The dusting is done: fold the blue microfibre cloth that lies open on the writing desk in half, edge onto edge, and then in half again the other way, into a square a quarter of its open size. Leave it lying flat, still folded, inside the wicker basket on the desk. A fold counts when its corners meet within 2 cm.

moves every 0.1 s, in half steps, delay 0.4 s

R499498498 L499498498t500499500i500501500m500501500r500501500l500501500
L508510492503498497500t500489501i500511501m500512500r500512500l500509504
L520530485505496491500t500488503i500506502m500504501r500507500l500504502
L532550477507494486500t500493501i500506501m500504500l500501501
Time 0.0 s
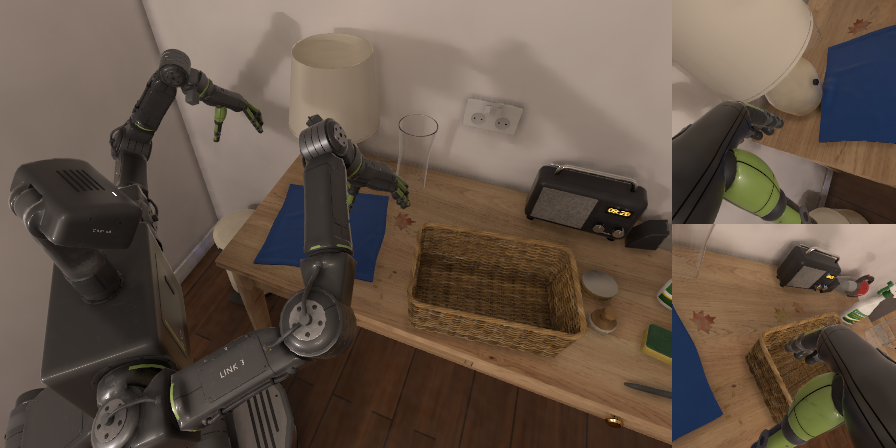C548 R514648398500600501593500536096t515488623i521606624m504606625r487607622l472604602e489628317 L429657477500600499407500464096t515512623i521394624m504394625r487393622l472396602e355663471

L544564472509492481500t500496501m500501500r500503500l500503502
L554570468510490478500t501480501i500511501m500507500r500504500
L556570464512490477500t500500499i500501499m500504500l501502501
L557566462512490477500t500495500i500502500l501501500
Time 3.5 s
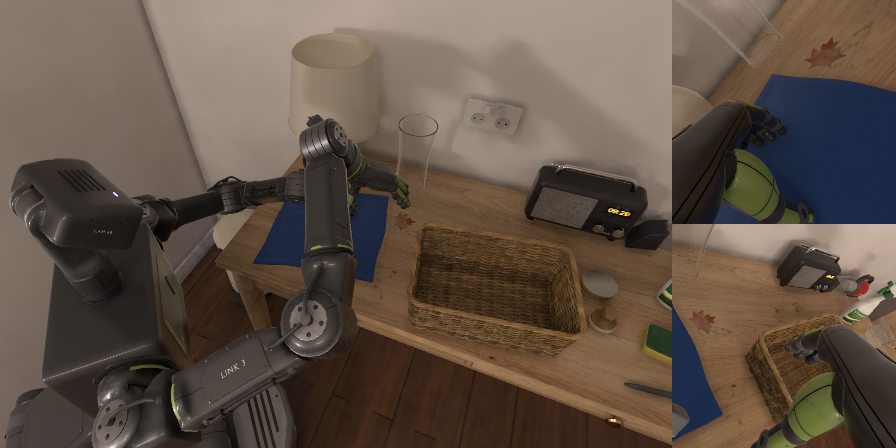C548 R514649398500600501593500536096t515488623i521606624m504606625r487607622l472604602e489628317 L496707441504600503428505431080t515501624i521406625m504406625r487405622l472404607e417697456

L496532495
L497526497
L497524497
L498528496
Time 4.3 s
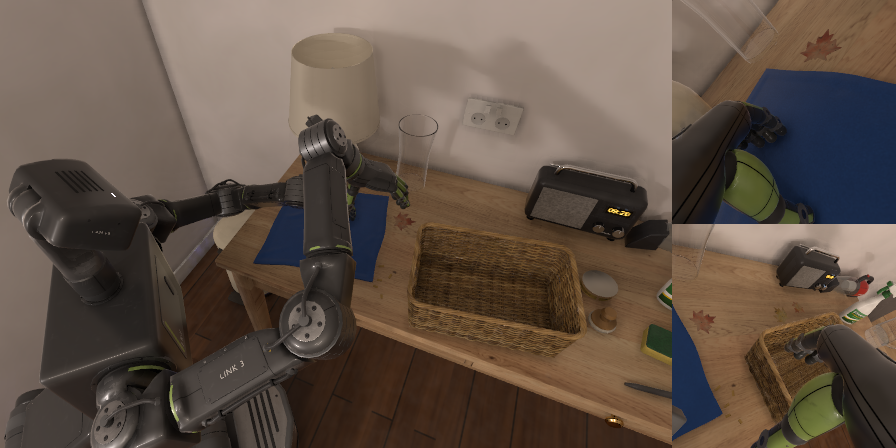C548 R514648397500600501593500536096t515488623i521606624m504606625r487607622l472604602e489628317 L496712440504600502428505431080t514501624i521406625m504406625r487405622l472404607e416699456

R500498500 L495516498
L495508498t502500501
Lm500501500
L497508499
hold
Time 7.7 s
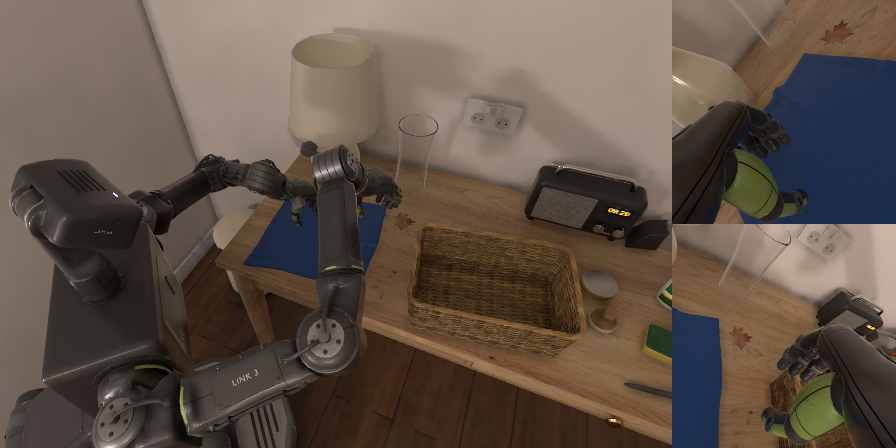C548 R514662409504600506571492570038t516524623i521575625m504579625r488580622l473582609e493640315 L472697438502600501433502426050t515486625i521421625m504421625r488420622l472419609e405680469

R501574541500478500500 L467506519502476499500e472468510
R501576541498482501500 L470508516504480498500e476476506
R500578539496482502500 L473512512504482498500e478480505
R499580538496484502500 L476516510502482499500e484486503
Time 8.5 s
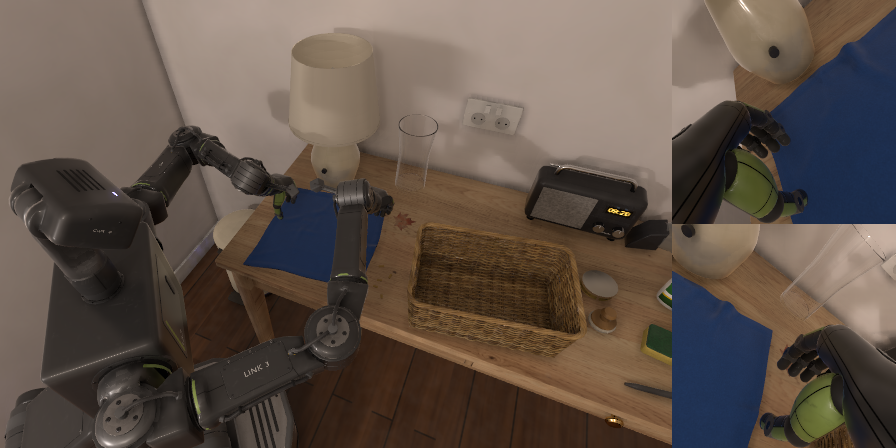C548 R515693427503600506543494590049t515515624i521579625m504579625r488580622l473582609e492658328 L458700448502600503465503407050t515486625i521421625m504421625r488420622l472419609e393663474

R500512504 L497502499e500494500
hold
L499498498
hold
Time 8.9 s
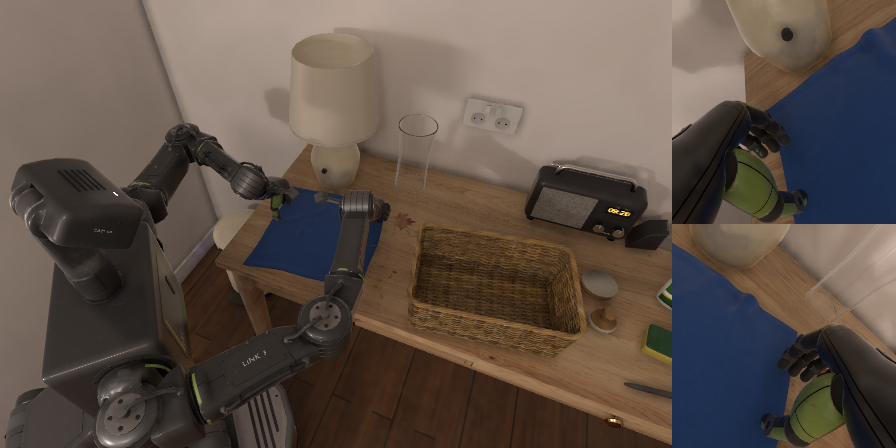C548 R515704432502600505536495593049t515515624i521579625m504579625r488580622l473582609e489660333 L455702449501600505471505404050t515486625i521421625m504421625r488420622l472419609e392662475

hold
hold
R498496496
R498494496
hold
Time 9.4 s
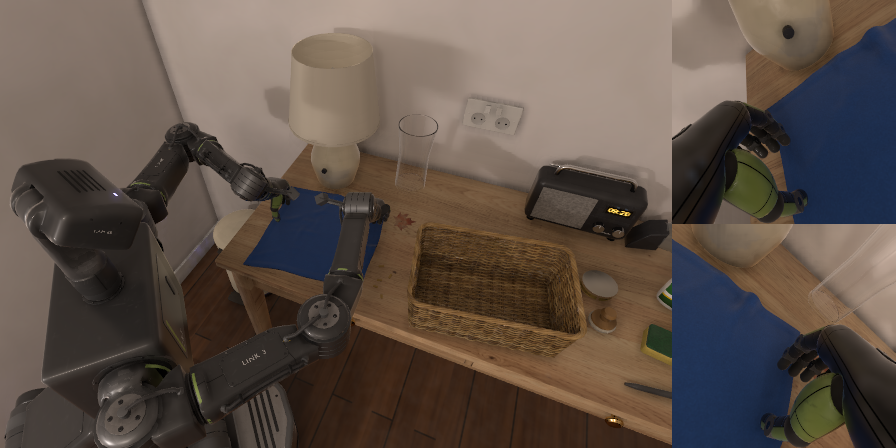C548 R515705432502600505536495593049t515515624i521579625m504579625r488580622l473582609e489660333 L455703449501600505472505404050t515486625i521421625m504421625r488420622l472419609e392662475

hold
R498498496
hold
R500508496 L500510500
R502528495 L501532506
R502538495 L501542506
R501532497 L501534502
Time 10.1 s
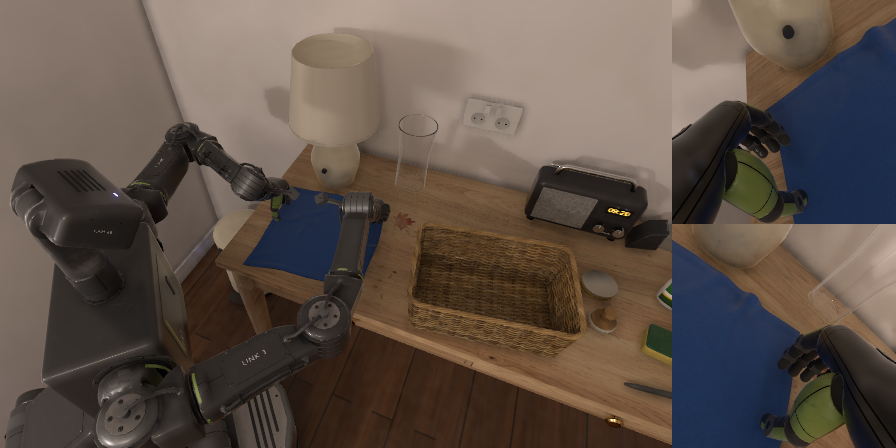C548 R515704432502600505536495593049t515515624i521579625m504579625r488580622l473582609e489660333 L455703449501600505472505404050t515486625i521421625m504421625r488420622l472419609e392662475

R501524497 L499522498
R498516496 L499514498
R498518496 L499508498
hold
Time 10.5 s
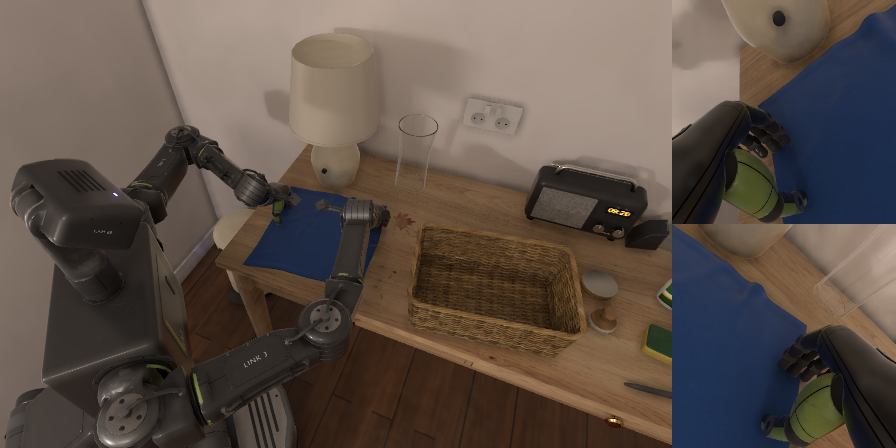C548 R515711432502600505536495593049t515514624i521579625m504579625r488580622l473582609e489664333 L456710451501600505472505404050t515486625i521421625m504421625r488420622l472419609e391665475

hold
R502512499t501499501
R501508497
R501506497t502498501
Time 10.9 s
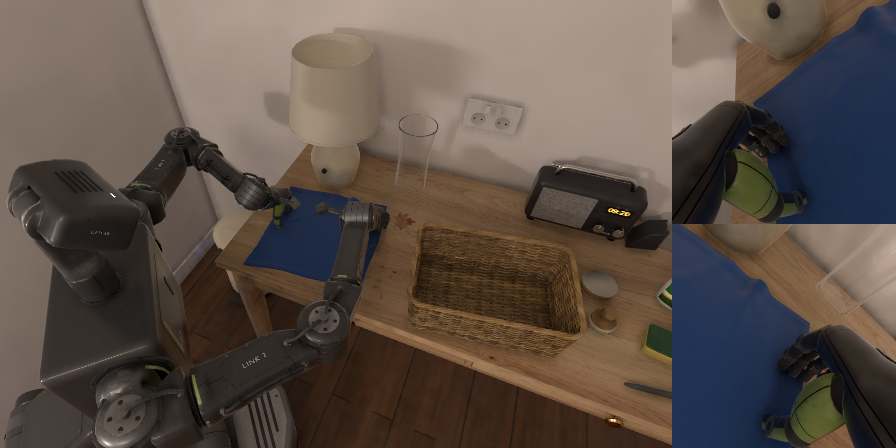C548 R515712432502600505536495593049t514515624i521579625m504579625r488580622l473582609e489664333 L456712450502600505472505404050t515485624i521421625m504421625r488420622l472419609e390665475

L499506498
Lt501501500
hold
R499508498t500504500i500495500m500496500r500495500l500494500 Lt501495500i500505500m500505500r500505500l500505500
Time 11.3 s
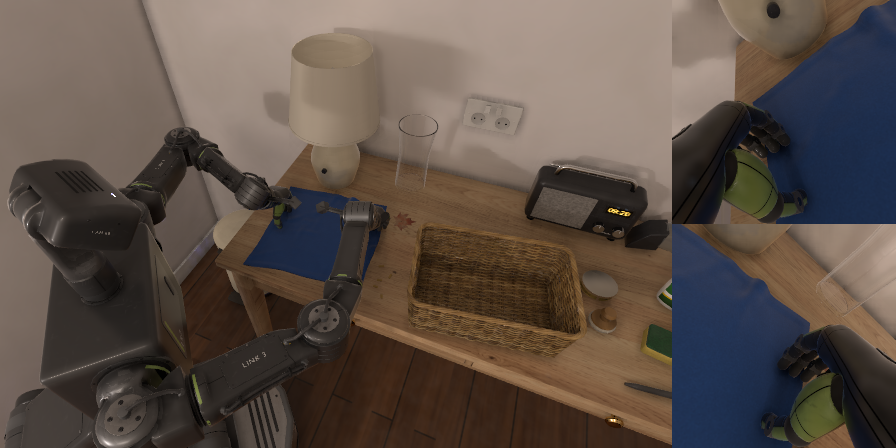C548 R515711432502600505536495593049t515515625i521579625m504579625r488580622l473582609e489664333 L456712450502600505472505404050t514486624i521421625m504421625r488420622l472419609e390665475

hold
Ri500495500m500496501r500495500l500495500 Li500505500m500505500r500505500l500505500
Rt500505500i500495500m500496501r500495500l500495500 Lt500495500i500505500m500505500r500505500l500505500
Ri500495500m500495500r500495500l500495500 Li500505500m500505500r500505500l500505500
Rt500505500i500495500m500494500r500495500l500495500 Li500505500m500505500r500505500l500505500
Rt500506500i500495500m500494500r500495500l500495500 Lt501500500i500505500m500505500r500505500l500505500
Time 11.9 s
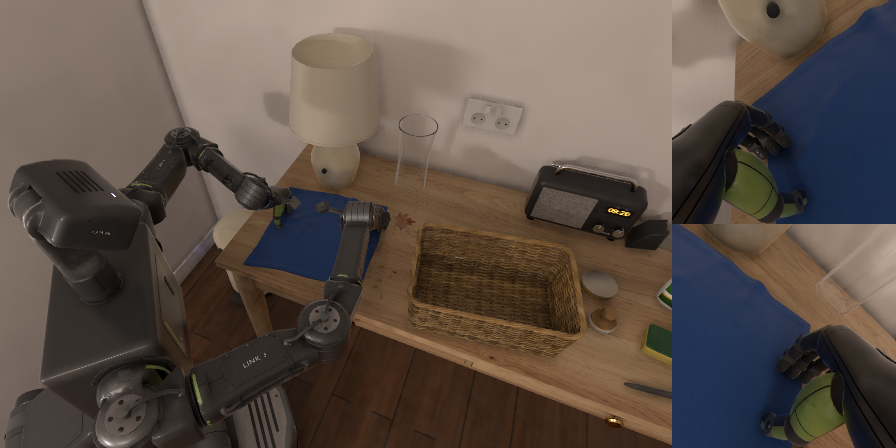C548 R515711432502600505536495593044t515516625i521575625m504576625r488576622l473577609e489664333 L456712450502600505472505404045t515485624i521425625m504425625r488425622l472423609e390665475

Ri500495500m500495500r500495500l500495500 Li500505500m500505500r500505500l501505500
Rt500507500i500495500m500494500r500495500l500495500 Li500505500m500505500r500505500l501505500
Rt501507500i500495500m500494500r500495500l500495500 Li500505500m500505500r500505500l500505500
Rt501508500i500495500m500494500r500495500l500495500 Lt500499500i500505500m500505500r500505500l500505500
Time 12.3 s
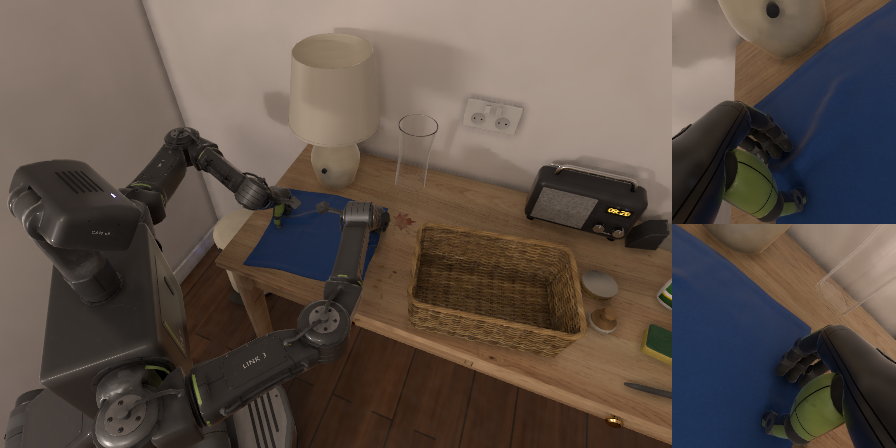C548 R515711432502600505536495593037t515517625i521569625m504570626r488570622l473571609e489664333 L456712450502600505472505404039t514484624i521430625m504430625r488430622l472429609e390665475

Rt501509500i500495500m500494500r500495500l500495500 Li500505500m500505500r500505500l500505500
Rt501509499i500494500m500494499r500495500l500495500 Li500505500m500505500r500505500l500505500
Rt501505499i500494500m500494500r500495500l500495500 Li500506500m500505500r500505500l500505500
Ri500494500m500494500r500494500l500495500 Li500506500m500505500r500505500l500505500
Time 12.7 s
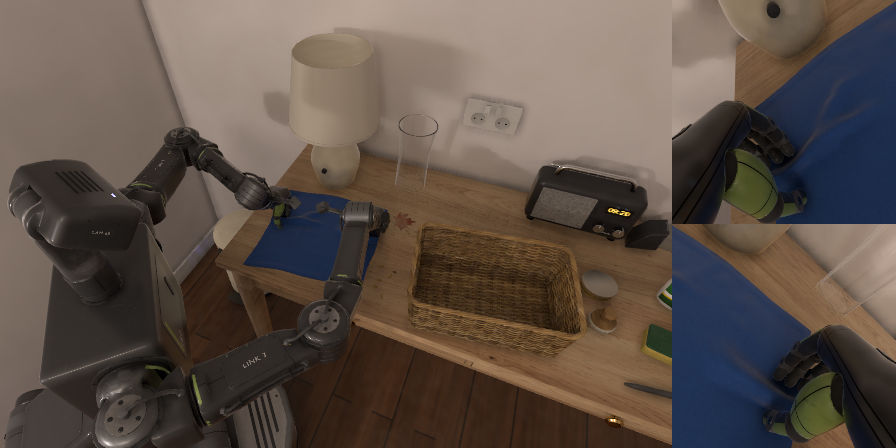C548 R515711432502600505536495593028t514520625i521563626m504563626r488563622l472565609e489664333 L456712450502600505472505404034t515485624i521436625m504436625r488437622l472435609e390665475

Ri500494500m500495500r500494500l500495500 Li500506500m500505500r500505500l500505500
Rt500501500i500494500m500494500r500494500l500495500 Li500506499m500505500r500505500l500505500
Ri500493499m500494500r500494500l500495500 Li500507499m500505500r500505500l500505500
Rm500494500r500495500l500495500 L499506498i500506499m500505500r500506500l500505500
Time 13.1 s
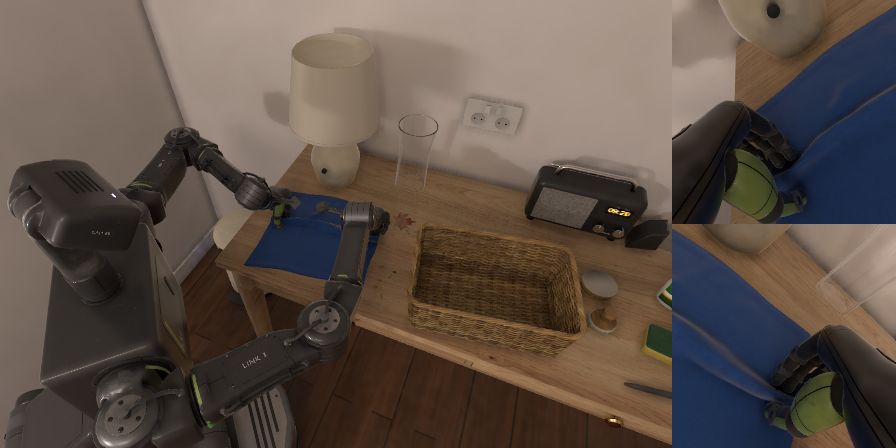C548 R515711432502600505536495593016t515526625i521556626m504556626r488557622l472558609e489664333 L456712450502600505472505404028t515485624i521443626m504442625r488443622l472442609e390665475

Rt501512498i499494498m500498498 Li500505499m500505500l501504500
Rt503528491i499488495m500495496 Lt501486499i500504499m500502499
Rt505541482i498481490m501492494 Lt502470494i499511495m500505497
Rt505541480i496479489m501490495 Lt505456486i498518491m501509495
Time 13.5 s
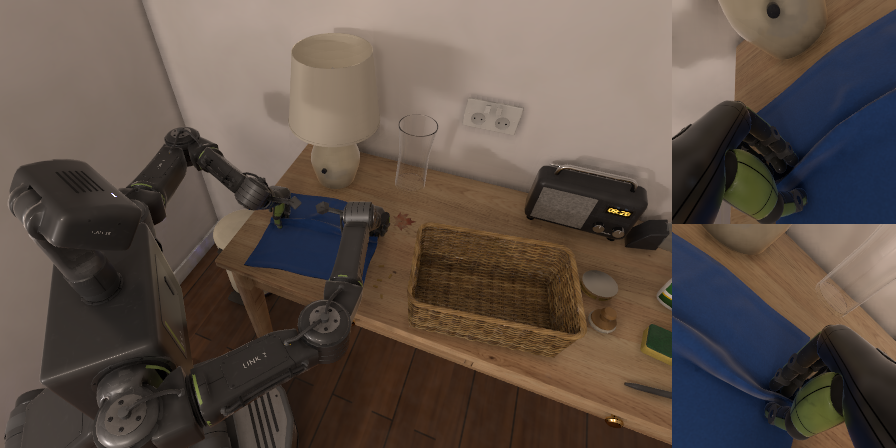C548 R515711432502600505536495593008t515525625i521548625m504549626r487550622l472552609e489664333 L456712450502600505472505404021t515485624i521450626m504449625r488449622l472448609e390665475

Ri494481490 Lt505459482i497519489m501511494
Rt506539480i496478488m500489495 Lt505462483m500511495
Rt506540480 Lt505462482
Rm500488494 Lt505461482
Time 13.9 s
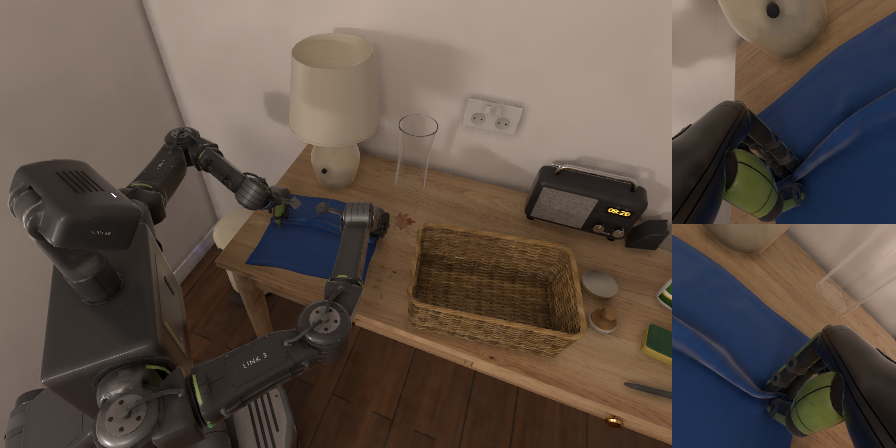C548 R515712432502600505536495593000t515532623i523546624m505547624r488547622l472549609e489664333 L456712450502600505472505404003t515472623i521456624m504453624r488453622l473451609e390665475

hold
Rt506541479
Lt505461481
R501494497502500499500 L499494498502500499500
